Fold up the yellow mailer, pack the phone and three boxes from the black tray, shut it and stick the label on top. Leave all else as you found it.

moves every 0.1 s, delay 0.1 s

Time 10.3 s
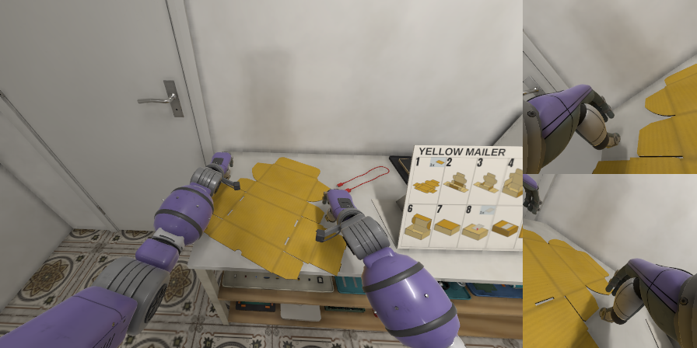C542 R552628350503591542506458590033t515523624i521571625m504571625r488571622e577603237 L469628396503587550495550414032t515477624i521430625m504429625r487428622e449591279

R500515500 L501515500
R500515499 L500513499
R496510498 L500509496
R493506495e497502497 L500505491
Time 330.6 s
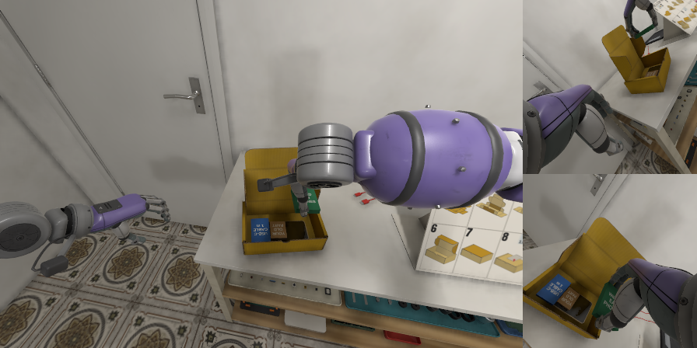C542 R523593328516599501493500600065t516507625i521587625m505587626r487583622e591538286 L434607319516597520439526425056t515488625i521418625m504417626r487418622e374533236

R502549511e497525499
R502547513e496524499
R502539515e494519500
R502535514
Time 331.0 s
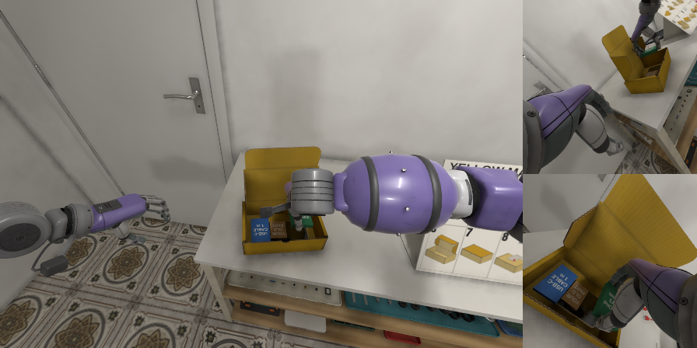C542 R523613333516599501493500600065t516507625i521587625m505587626r487583622e588548286 L434607319516597520439526425056t515488625i521418625m504417626r487418622e374533236

R501532509
R501531504
R501527502
R500522501
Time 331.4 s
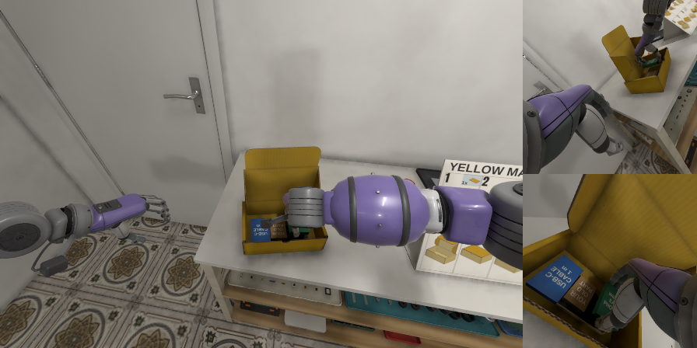C542 R524626336516599501493500600065t516507625i521587625m505587626r487583622e586555285 L434607319516597520439526425056t515488625i521418625m504417626r487418622e374533236

R500518500e497507499
R500515499t500522498m499493499r501498500
R500507500
R500503499
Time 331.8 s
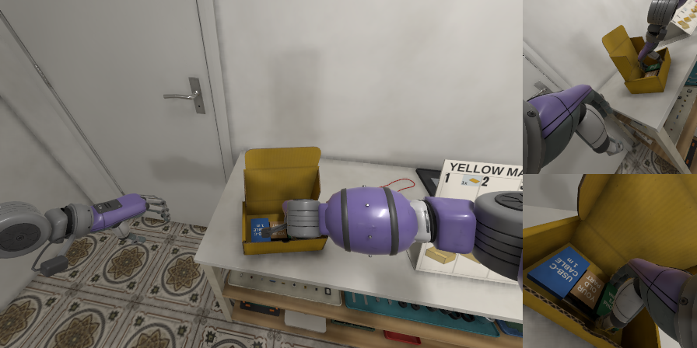C542 R524632336516599502493499600065t515507625i521587625m504587626r487583621e584558285 L434607319516597520439526425056t515488625i521418625m504417626r487418622e375533236

R501502499
hold
hold
Rt500516499i500490500m500495499 L510503510494500496500t500503500i500497500m500498500r500497500
Rt500505500i500497500m500498500r500499500 L521505521487500491500t500509500i500492500m500492500r500491500
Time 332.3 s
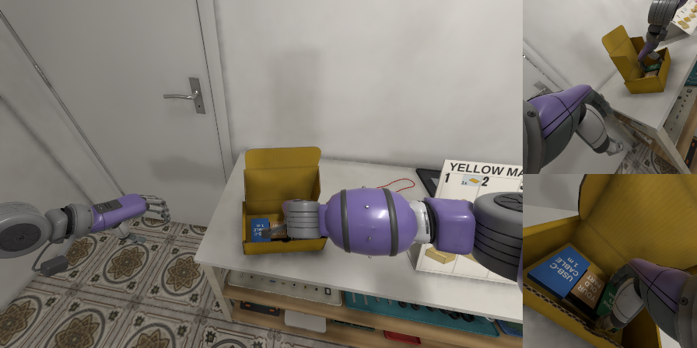C542 R524632336516599502493499600065t515507625i521587625m504587626r487583621e585558285 L434607319517597519439525425056t515488625i521418625m504417626r487417622e375535238

Rt500499500i500501500m500501500r500501500 L526506525485500489500t500514500i500487500m500487500r500486500
R500499500t500499500i500501500m500501500r500502500 L526505524485500489500t500516500i500487501m500484500r500486500
R500485499t500499500i500502500m500502500r500503500 L526506522485499489500i500490500r500489500
R499470499t500498500i500502500m500503500r500503500 L527506524485499489500i500495499
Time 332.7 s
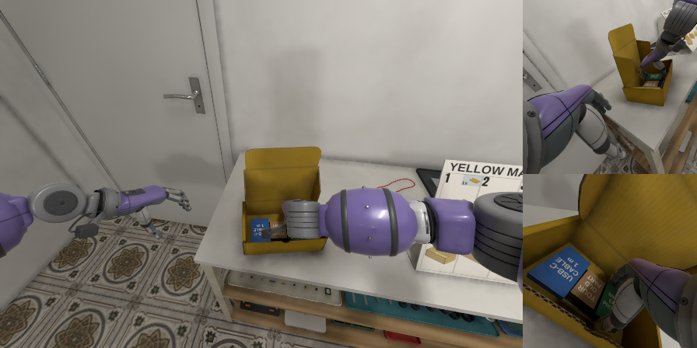C542 R524631335516599502493499600069t515505625i521588625m504588626r487584621e585557285 L446609328533594497443517420088t515505625i521402626m504402626r487402622e380548252

R499461498500500501500t500497500i500504500m500504500r500504500e508478503 L526506523485500489500
R497459495501500502500r500505500 L525506523486500489500
R492456490503499504500r500506500 L524507523486499490500i500499500
R487453484504499506500 L525507524486499490500
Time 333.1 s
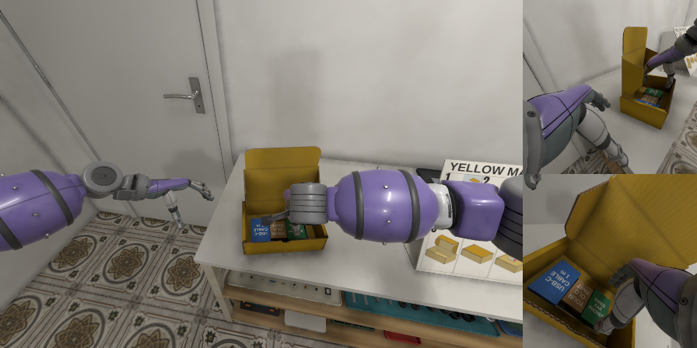C542 R522614334513599504493497600075t515502625i521592625m504592626r487590621e589548285 L457612338548585477445508417093t515507625i521400625m504399626r487398622e390559267

R484452485506500506500e504481501 L525507522487500490500
R483450489507500506500e499478504 L526509519488500491500
R483450496508499505500 L526511514490499493500
R483450501509499504500 L528514508493499496500
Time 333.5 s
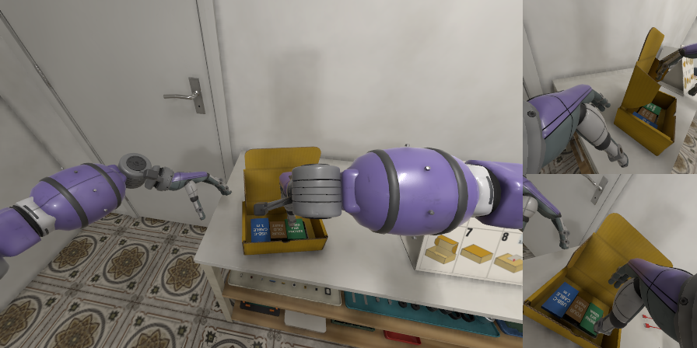C542 R515593329504599513493487599076t515502625i521592625m504592626r487593621e590540286 L469615346559571461446499416093t515507625i521399625m504399626r487398622e404567278

R482448504510500504500 L530515504e520508512
R482453504509500504500 L531516501500500500500e517507508
R488471502506499503500 L531516500e516509506
R496490501 L528517499e516510505
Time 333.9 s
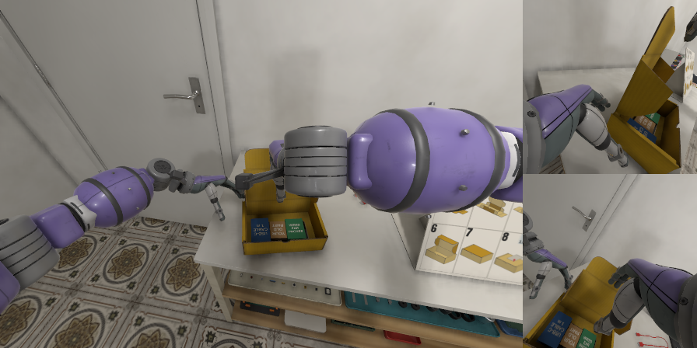C542 R508572331498596527493473596076t515502625i521592625m504592626r487593621e586534288 L482621347561567458446497416093t515507625i521399625m504399626r487398622e413570283

L518511499e510506503
hold
hold
hold
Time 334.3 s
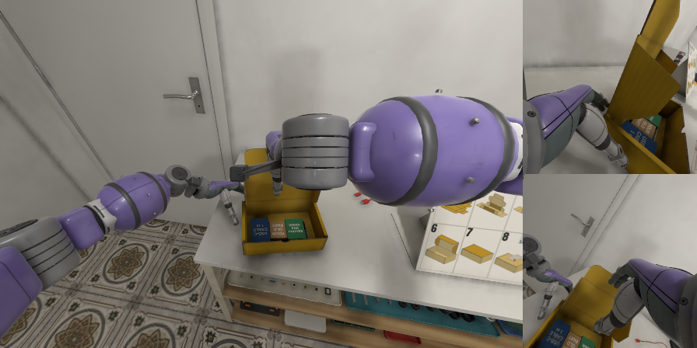C542 R507571331498596528493472596076t515502625i521592625m504592626r487593621e586533288 L488624347561567458446497416093t515507625i521399625m504399626r487398622e415572283

hold
hold
R494486516496499505500t500505500i500494500m500495500r500493500 L501501498
R488473532493498509500t500510500i500489500m500489500r500488500e496486502 L503501496
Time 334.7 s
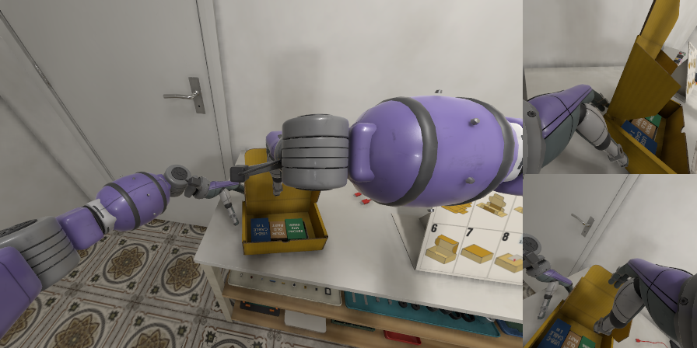C542 R506569333495597525493474596074t515502625i521591625m504591626r487591621e586533288 L488624347561567459446497416093t515507625i521399625m504399626r487398622e415572283

R487478539494498507500t500511500i500488500m500488500r500487500 L503502495
R490493537t500511500i500488500m500488500r500488500 L502502495
R492507529500499502500t500510500i500488500m500488500r500488500 L502502494
R495515518t499509500i500493500m500493500r500495500 L503501495
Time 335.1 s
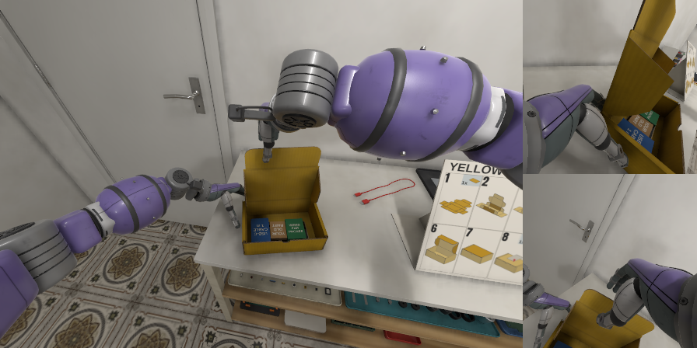C542 R502565348488597519493480598045t516516625i521575626m504576626r487575621e581531291 L490625345561567459446497416093t515507625i521399625m504399626r487398622e414572282

R498522508t499508500i500495500m500494500r500495500
R499522502t500503499i500496499m500498499
R500515500t502517496i500487497m500492498
R500506500t500501500i500499500m500499500
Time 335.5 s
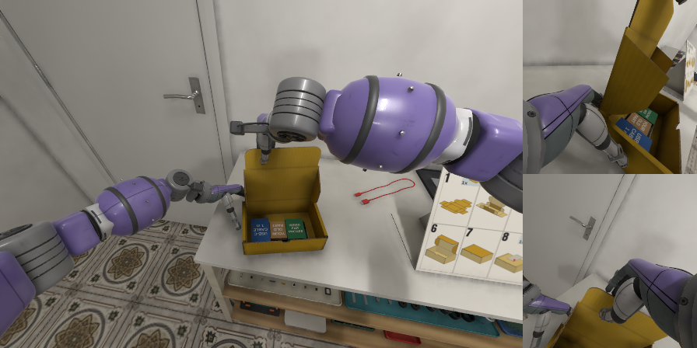C542 R501573350488597520492479598028t515525624i521567624m504569625r487570621e581536291 L490625344561567459446497416094t515507625i521398625m504399626r487398622e414573282

Rt501512497i500495499m500497499
Rt499494502i500506502m500502501
Rt499498501i500500501m500498501r500498500
Rt499499502i500498501m500497501r500496500
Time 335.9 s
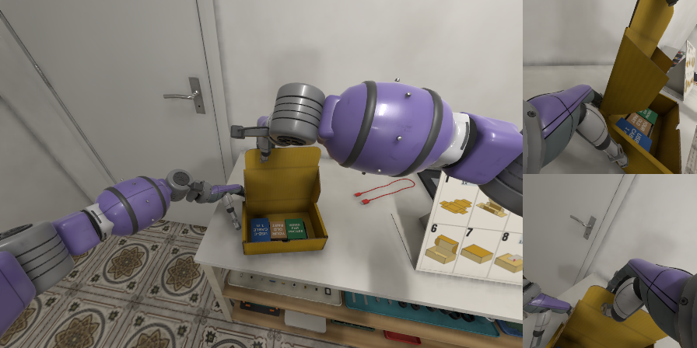C542 R501573350488597520493479597025t515528624i521567625m504568625r487570621e581536291 L490625344561567459446497416094t515507625i521398625m504399626r487398622e414573282

Rt500503500i500495500m500495500r500496500
Rt500505500i500495500m500494500r500496500 Li500501501
Rt500505500i500495500m500495500r500496500
Ri500495500m500495500r500496500
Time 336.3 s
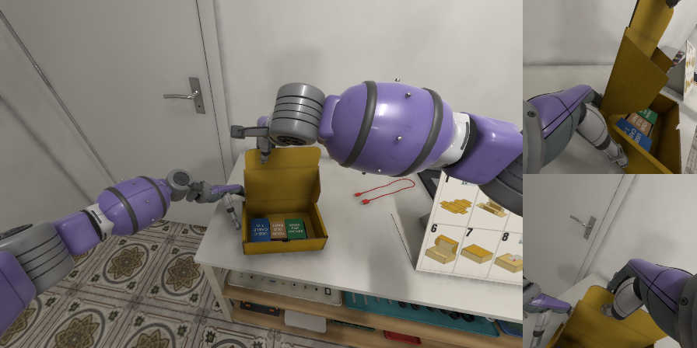C542 R501573350487597520493479597014t515532624i521561626m504561626r487564621e581536291 L490625344561567459446497416094t515507625i521398625m504399626r487398622e414573282

Rt500504500i500494500m500494500r500496500
Rt500504500i500494500m500495500r500496500
Rt500504500i500494500m500494500r500496500 L500500499
Rt500504500i500494500m500494500r500496500 Li500502501
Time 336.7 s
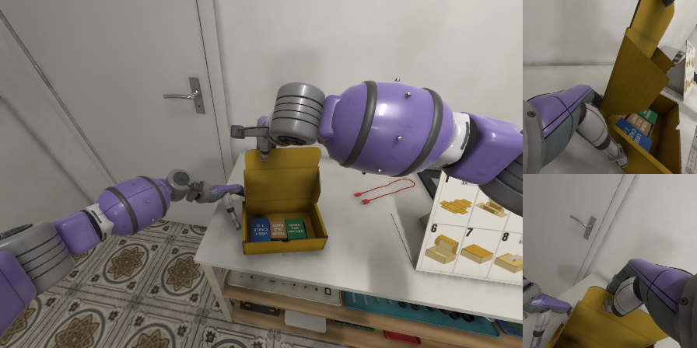C542 R501573350487597520493479597003t515537624i521554626m504555626r487559621e581536291 L490625344561567459446497416094t515507625i521398626m504399626r487398622e413573282

Rt500505500r500496500 Li500502500
Rt500505498i499496498m500499499r500493500
Rt502516494i499491496m500497497r500490500
Rt503526488i499485493m501493495 Li501499499
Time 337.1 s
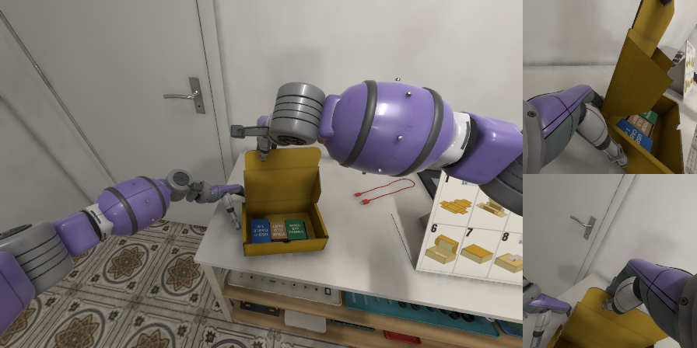C542 R501573350487597520492479597000t515538624i521552626m504553625r487553622e581536291 L490625344561567459446497416091t515507625i521403627m504399626r487398622e413573282

Rt503528487i499484493m501492496r501495498 Li501497498
R500500499501500500500i497484493m501492496r502493497 L500500500i501496497
R500501493508500501500 Li500493497
R500503486516500502500r501494497e511509494
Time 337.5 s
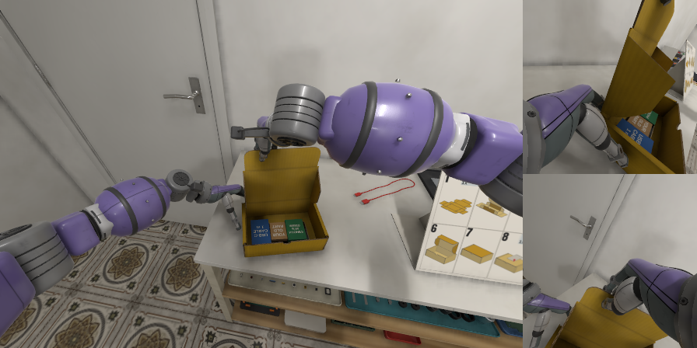C542 R501573349487596525492474596000t517538624i526550625m505551625r487552623e582537290 L490625344561567458446497416093t515507625i521400625m504399626r487398622e413573282

R501505483519500503500 Li500498500
R501508483519499504500 Li500501501
R501510485520499504500i493484492
R500513486520499503500
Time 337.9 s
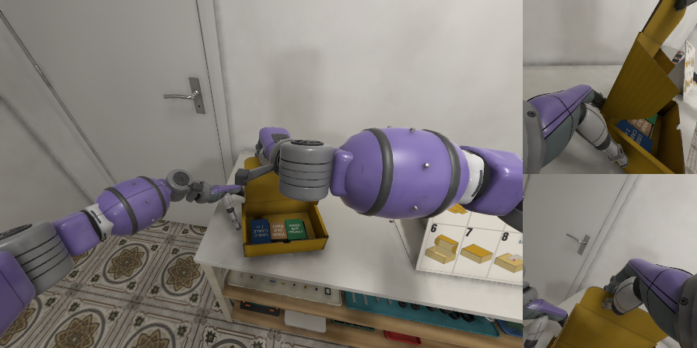C542 R501574343482584551494447585000t516539624i526551626m505552625r487552622e587545287 L490625344561567459446497416094t515507625i521398625m504399626r487398622e413573282

R500516488519499503500
R500519491519499503500e503528490
R500523493519499503500e500528491
R500526494518499502500e497529491
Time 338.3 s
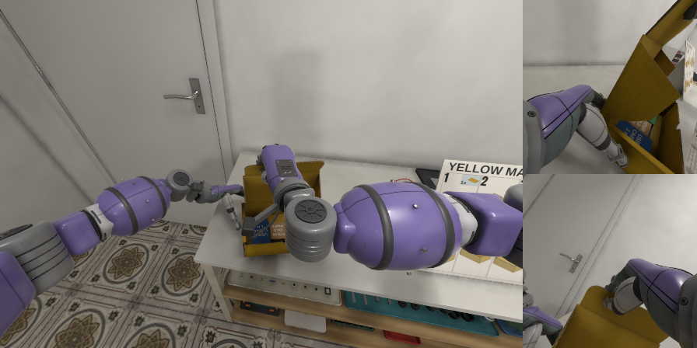C542 R501576340478567571495426567000t516541624i524552626m504553625r487553623e589553284 L490625344561567459446497416094t515507625i521398625m504399626r487398622e413573282

R499528495518500501500e494530491
R499526496519500502500i495483492r501494497e491528491
R499525496519500502500e490526492
R499525497518500501500i495485493r501495498e488524494
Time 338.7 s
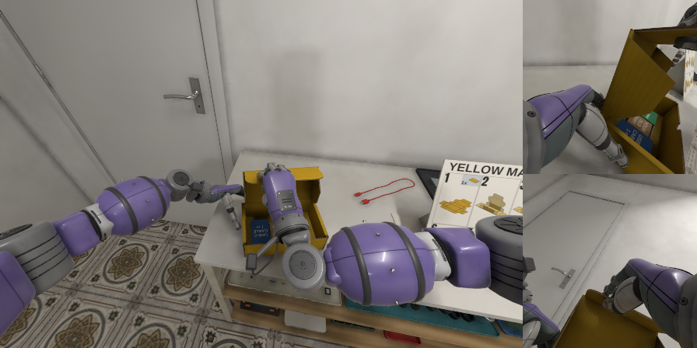C542 R502585337476539589498408539000t515539624i526551625m505553625r487553622e586567279 L490625344561567459446497416094t515507625i521398625m504399626r487398622e413573282

R499518498510499501500
R499512500502499500500
hold
hold
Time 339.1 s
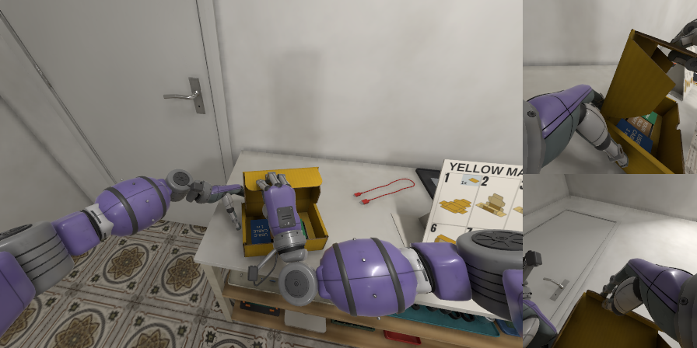C542 R502587337476528593498404528000t516538624i527550625m505553625r487553622e584570279 L490625344561567459446497416094t515507625i521398625m504399626r487398622e413573282

R499513497t502522491i493487494m500494497r501497499 L500500500
R500519493496498499500t501508498i497497499m500498499r500499500 L500500499
R500522492496497499500t500499500i501500500m500499500r500500499 L500501499
R501523492495497499500i501500500m500499500r500499499
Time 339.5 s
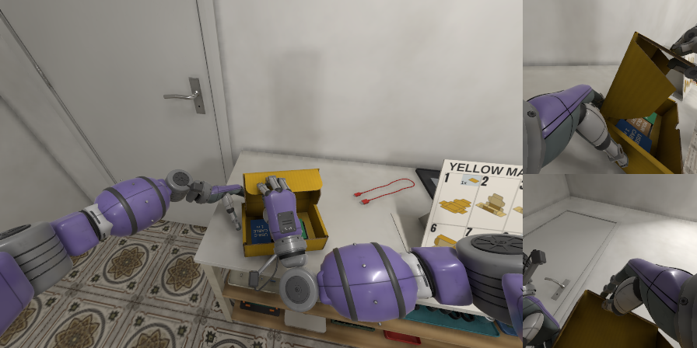C542 R502590334474528593498404528007t515534625i527553626m504558626r486557624e585572277 L490625344561567459446497416094t515507625i521398625m504399626r487398622e413573282

R501522488491499499500t501501499i501499499m500498499r500498499 L500501500
R501520484488501498500t501503499i500501499m500497498r501498498e504503495 L500500499
R501519481485502498500t501502499i501509500m500497497r501504499
R502520481483503497500t500496498i499513500m500503497r501504497 L500500499
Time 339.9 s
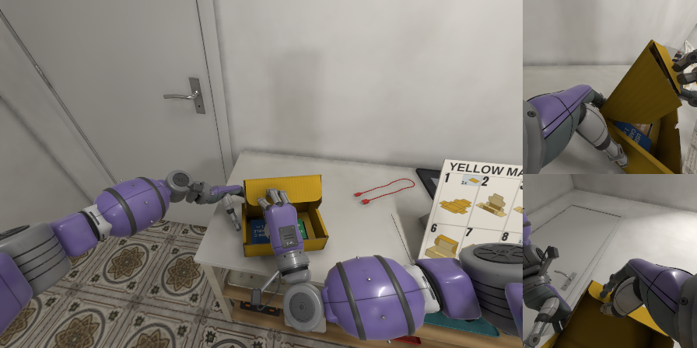C542 R503597327476540588496409541013t516532625i528555625m504566628r487560623e586574275 L490625343561567459446497416094t515507625i521398625m504399626r487398622e413573282

R502520482482503497500t500488499i496517500m500508497r501510498 L500501499i500501501
R502519484482502497500t499488500i496513500m500509497r501510499 L500501499
R501517485484501497500t500493500i496509500m500508497r501509500e503500498 Li500502501
R501516488486500498500i497504500m500503499e502499500 L500501498i500503501
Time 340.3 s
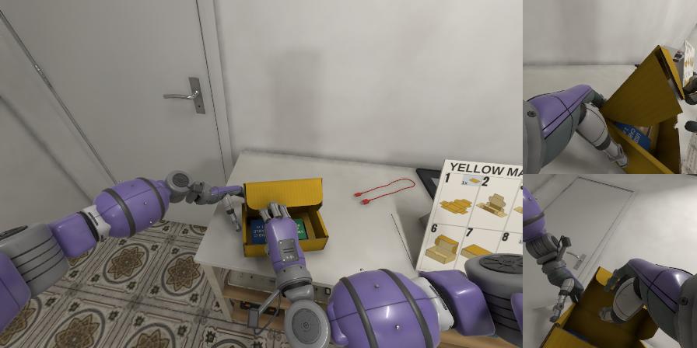C542 R504606319481562576493422562038t515521624i524572626m504575624r488572621e588576272 L490625343561567459446497416094t515507625i521397625m504399626r487398622e412573281

R500509493491500499500i497501500m500499501r500502500
Rm500497502
R500500499 Li500502500
L501500500
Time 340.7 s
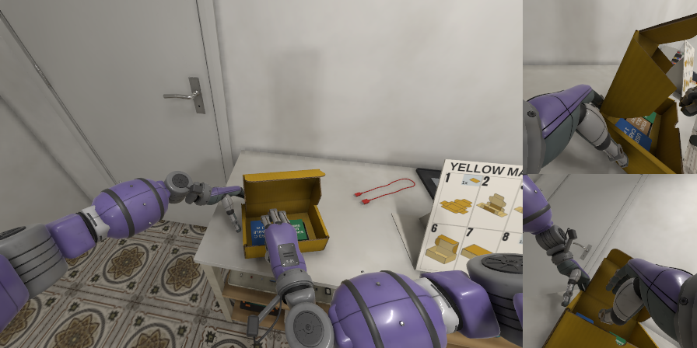C542 R504608317482568571493427568039t515520624i521573626m504574625r488574621e588575272 L490625342561567459446497416093t515507625i521399626m504399626r487398622e412572281

R500499500499500500500t500496500i500503500m500503500r500503500
R499490502492501498500t500494500i500506500m500505500r500506500 L500500500
R498481502484502496500i500505500r500505500
R497477501481502495500e497479517 Li501500500
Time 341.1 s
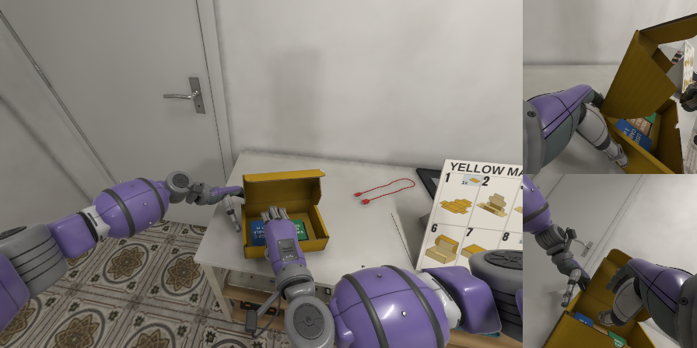C542 R504605317484574566492433574046t515516624i521577626m504578625r488578621e588574273 L490625342561567459446497416093t515507625i521400626m504399626r487398622e412572281

R496476501481501494500
R497470500480501495500
R498465499479501496500e492472520
R498459500479500496500e491468520
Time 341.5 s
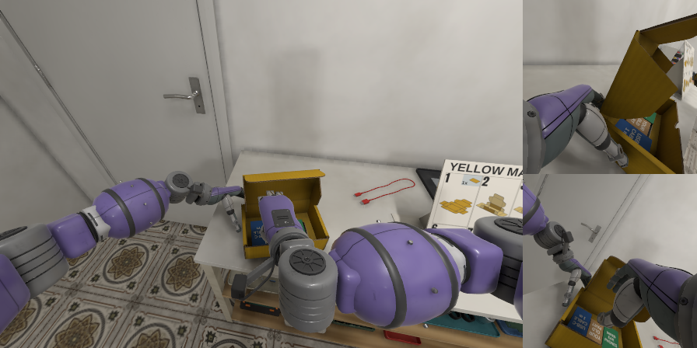C542 R503592316491592538490461591049t515514624i521579626m504579625r488579621e585562282 L490625342561567459446497416093t515507625i521399625m504399626r487398622e412573281

R498457501480500496500e490467519
R499462506481500497500e490469515
R500467514480500498500 Li499500500
R499475531481500500500
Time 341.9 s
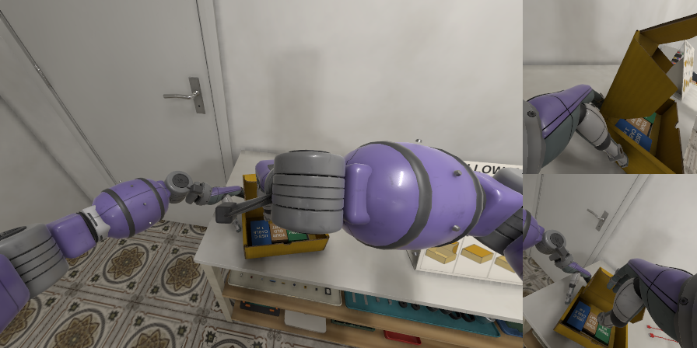C542 R502577317496599514488485598050t515514624i521579626m504579625r488580621e582552288 L490625342561567459446497416093t515507625i522399625m504399626r487398622e412573281

R499484546483500501500 Li499499500
R498494549487500502500
R498501545492500502500
R498508538 Li501501500
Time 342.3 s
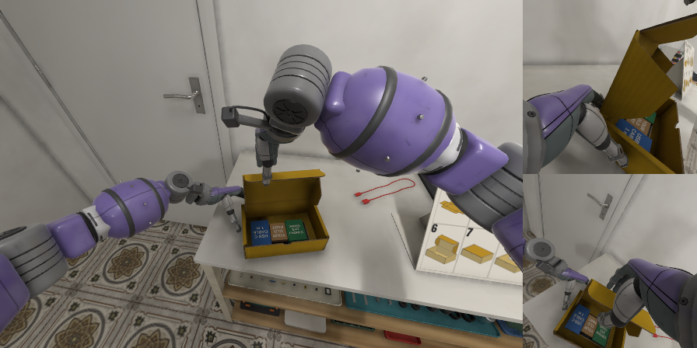C542 R501572337494599489488510599050t515514624i521579626m504579625r488580621e575545292 L490625342561567459446497416094t515507625i520398625m504399626r487398622e412573281

R498513529500500500500
R499519513e497505500
R500521498
R502519487
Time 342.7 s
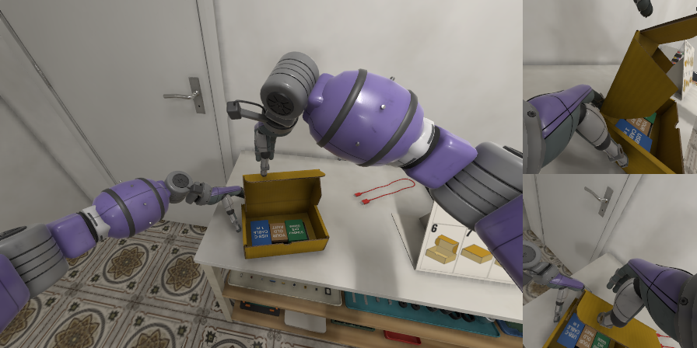C542 R501577344494599488488511599050t515514624i521579626m504579625r488580621e573546293 L490625342561567459446497416093t515507625i521399625m504399626r487398622e412573281

R503516482
R503516480
R502517481
R501518482
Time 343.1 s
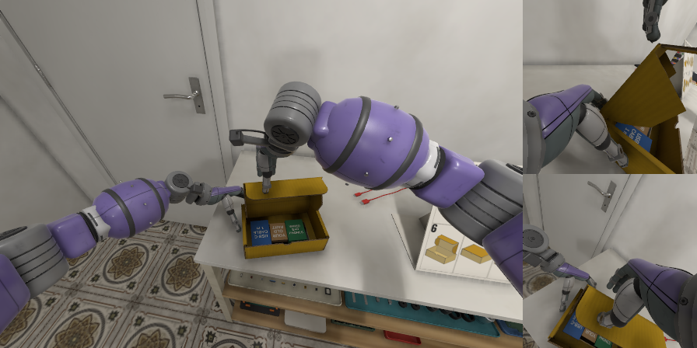C542 R502585335494599489488510599049t515515624i521579626m504579625r488580621e577552290 L490625342561567459446497416093t515507625i521399625m504399626r487398622e412573281

R502519484502500500500t499500501
R502521485507500501500
R503522487513500501500
R502523489516500502500e514517486
